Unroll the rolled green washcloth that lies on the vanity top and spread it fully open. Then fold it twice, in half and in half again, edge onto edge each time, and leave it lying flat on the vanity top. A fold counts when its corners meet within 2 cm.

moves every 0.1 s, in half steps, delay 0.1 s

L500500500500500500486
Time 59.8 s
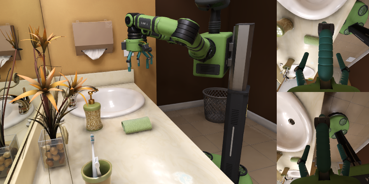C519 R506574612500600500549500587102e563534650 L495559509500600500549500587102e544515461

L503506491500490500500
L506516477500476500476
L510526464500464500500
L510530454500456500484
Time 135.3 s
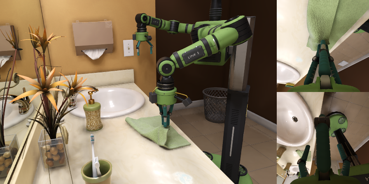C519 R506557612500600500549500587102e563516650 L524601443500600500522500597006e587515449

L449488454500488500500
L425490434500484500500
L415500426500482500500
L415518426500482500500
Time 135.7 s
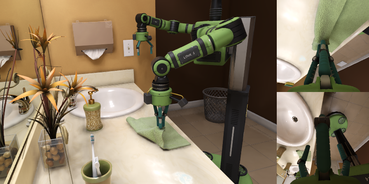C519 R506557612500600500549500587102e563516650 L515599435500600501516499599006e579517448

L422534431498482500500
L434548439498486500500
L446558451498488500500
L456564461498490500490
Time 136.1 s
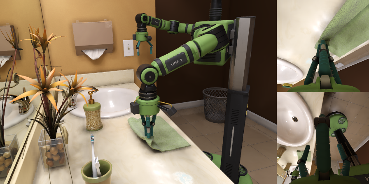C519 R506557612500600500549500587102e563516650 L504605425500600501507499600006e564522448

L466564468498492500511
L478546478
L487522486498498500528
L495504495
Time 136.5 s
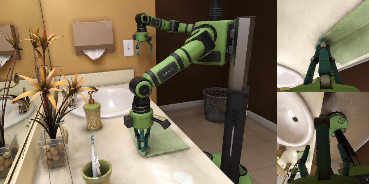C519 R506557612500600500549500587102e563516650 L500613421500600500504500600029e555526450

L500490500500500500517
L504458509500498500500
L510426521500492500515
L523418549500480500500e572466483
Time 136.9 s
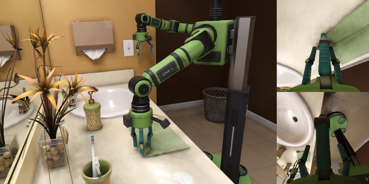C519 R506557612500600500549500587102e563516650 L500609422500600501503499600056e558525450

L538428576498466500515e589464484
L549446603500456500500
L555456616500450500516
L557462624500448500500
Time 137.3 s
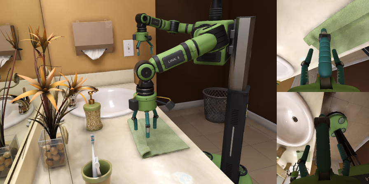C519 R506557612500600500549500587102e563516649 L506599435500600500483500599080e571519448

L559464625502448500516
L560464627502448500500
L558466622502450500500e550472505
L543476592502462498500e533488502
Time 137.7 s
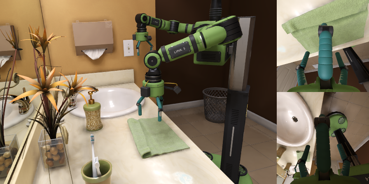C519 R506557612500600500549500587102e563516649 L514593454499600499457500590096e581513448

Le518496501
L510496523
hold
L500500502502500500500
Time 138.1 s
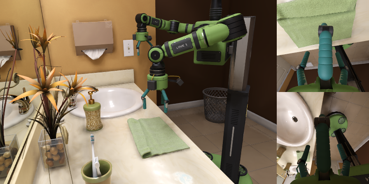C519 R506557612500600500549500587102e563516650 L518592461500600500449500586096e583512448

hold
L496502503500500502476
L480520516499494506500
L461538531500486510460
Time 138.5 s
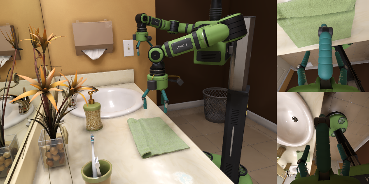C519 R506557612500600500549500587102e563516650 L517592461499600500448500586075e583513448

L443554547499480514473
L435560554499478516467
L433562557497478519500
L437564554497478519478
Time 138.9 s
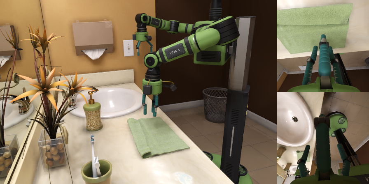C519 R506557612500600500549500587102e563516650 L508601468491600498439496579025e573516448

L447564546499482516500
L459564534500486512500
L475566521e452522507
L487562508500496502517e459520507
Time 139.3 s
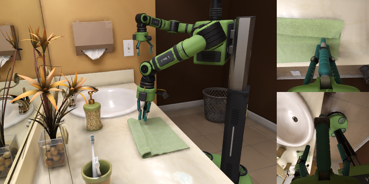C519 R506557612500600500549500587102e563516650 L501611474485599497433492574016e563519449

L490546502501498496500e467516506
L489526498502500489534e467514508
L487510498503500485500
L487510498503500485520
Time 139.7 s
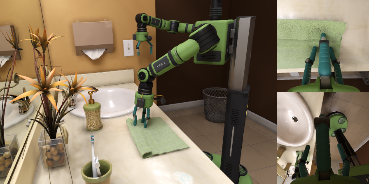C519 R506557613500600500549500587102e563516650 L499616475488599498432494573048e558521450

L483508497502500489500
L483508497501500492519
L485508497
L487510496501500496514
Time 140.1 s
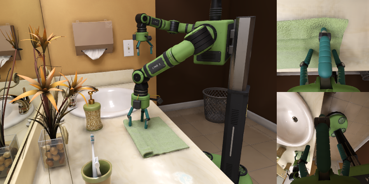C519 R506557612500600500549500587102e563516650 L497617474494600498432497573079e554523451

L489510496
L489512498502500498512
L491510497500500498500
L491510497
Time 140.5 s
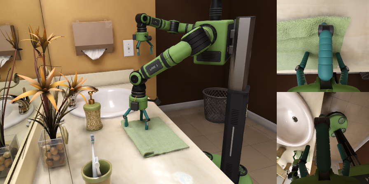C519 R506557612500600500549500587102e563516650 L495619474495600499432497573100e552523452

L487502496
L479494496
L462476491
L453456488
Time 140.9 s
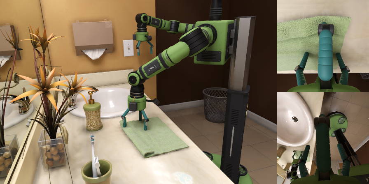C519 R506557612500600500549500587102e563516650 L493618473496600499432498573100e550524452

L473428487500502500500
L507408484
L555406478502504498500e581478475
L592414469501506496497e607474473
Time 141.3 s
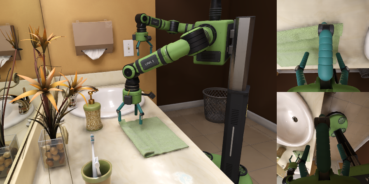C519 R506557612500600500549500587102e563516650 L491606471496600499433498574100e555522451

L617426463501510496500e630476475
L629432460501510494497
L633436460501510494500
L627440463501510494500
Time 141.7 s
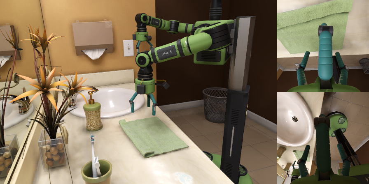C519 R506557612500600500549500587102e563516650 L509595465498600500436499577096e575518447

L595456473
L556474484
hold
hold
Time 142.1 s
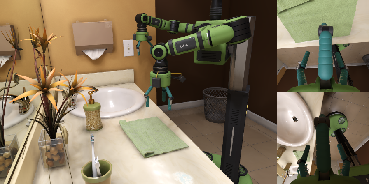C519 R506557612500600500549500587102e563516650 L521589462499600500439499579096e587514448

hold
hold
L476522482499492506476
L452544462496484513460e473526495
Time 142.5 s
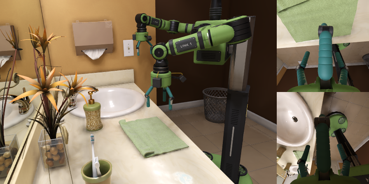C519 R506557612500600500549500587102e563516650 L521589461499600500438500579096e588514448

L429564444495478519460
L420572437494476521460
L417574436494476521500
L420572437494476521460
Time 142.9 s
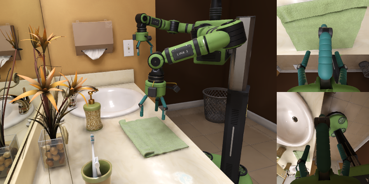C519 R506557612500600500549500587102e563516650 L511598454491600497431496572082e583518448

L434570447495480519460
L450570460495484515461
L471570475e467526500
L483566487499496504514
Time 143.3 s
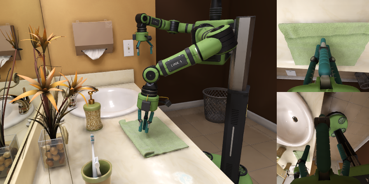C519 R506557612500600500549500587102e563516650 L501611445482598493424491564013e573523447

L491548494501498496500
L489526496506500487535
L487510494507500482500
L485510495507500481522
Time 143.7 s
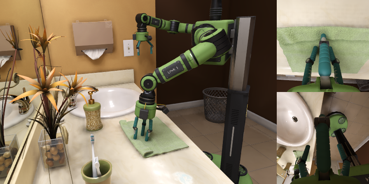C519 R506557613500600500549500587102e563516650 L499616445486599495423493563047e568525448

L484510493505500485500
L485510495504500489520
L487510494
L489510496501500496515
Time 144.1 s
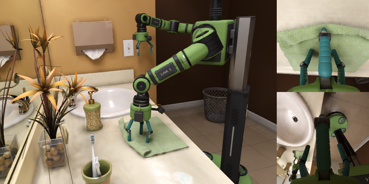C519 R506557612500600500549500587102e563516650 L497617444493600498422496563079e562526449

L489510494
L489512496502500498513
L489512496
L489512496500500498500
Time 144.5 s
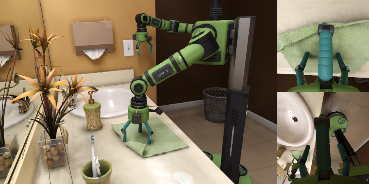C519 R506557612500600500549500587102e563516650 L495619443495600498422497563102e559527450

L487502496500500498500
L481494493
L467480488
L457462485
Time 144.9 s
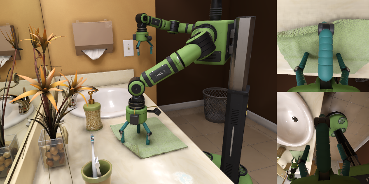C519 R506557612500600500549500587102e563516650 L493618442496600498422498563102e557527450

L468436490
L490416502500504500500
L528414521500508498500
L560424538502514498497e582488479
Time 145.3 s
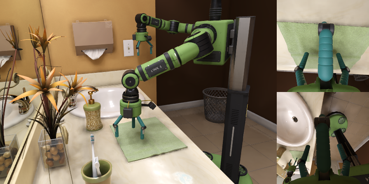C519 R506557612500600500549500587102e563516650 L489607442496600498423498564102e557526450

L587436551501518496500e596488479
L598444560501520496496
L603446565501520496500
L606448568501520496500
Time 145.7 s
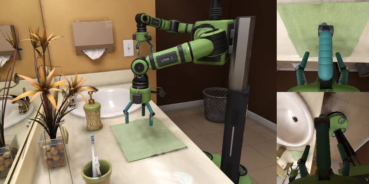C519 R506557612500600500549500587102e563516650 L503598450497600499430499571098e572524447

L606448568501520496500
L601450565501520494500e588480504
L576462547
L546478528
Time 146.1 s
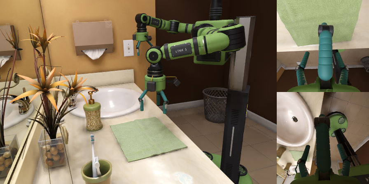C519 R506557612500600500549500587102e563516650 L518590460499600499437500578098e586520448

L519492513502504498500
hold
hold
hold
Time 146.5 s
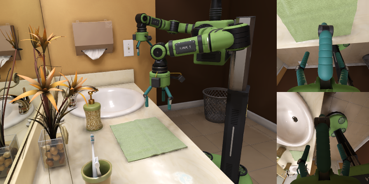C519 R506557612500600500549500587102e563516650 L520589461500600500439500579098e588520448

L494536491500490500500
L485574482500480500500
L477608474500470500500e460526495
L475618472500468500500e454532494
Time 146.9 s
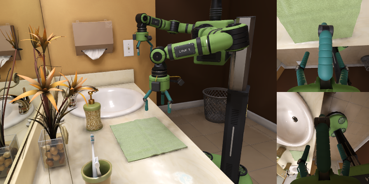C519 R506557612500600500549500587102e563516650 L518597460500600500433500574098e585522448

L480610477500472500500
L485596484500480500500
L492580491
L498568498
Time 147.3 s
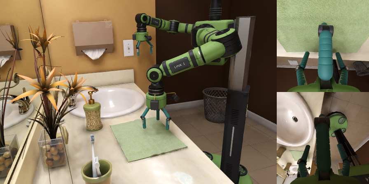C519 R506557612500600500549500587102e563516650 L516612457500600500424500565098e579525447

L510546512500502502500
L521526527500508502500
L529510539500512502500e516498499
L534498545500512500496e520496500
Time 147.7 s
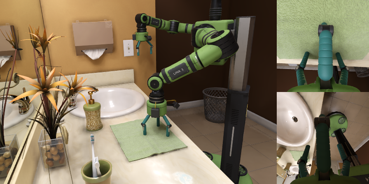C519 R506557612500600500549500587102e563516650 L517619459499600500425499567098e577526447

L527468540500502500500e528492499
Re500496500 L515436536500490498492e533488500
L502424536500474500500
L498428545500462500495
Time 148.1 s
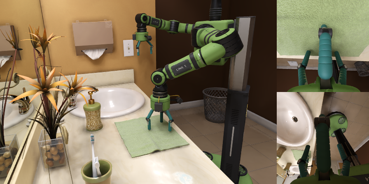C519 R506557612500600500549500587102e563516650 L520612465500600500424500565089e581525447

L497442553500454500500
L495450560500450500494
L495454562500448498500
L493456564502448498495e479506498
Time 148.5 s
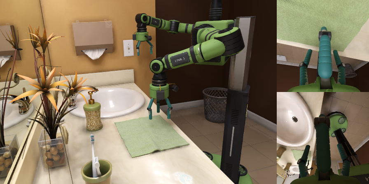C519 R506557612500600500549500587102e563516650 L520603474499600500410500544079e581524447

L495456564502450500500e478508500
L495458562500452500500e477510498
L496468545500464500500
hold
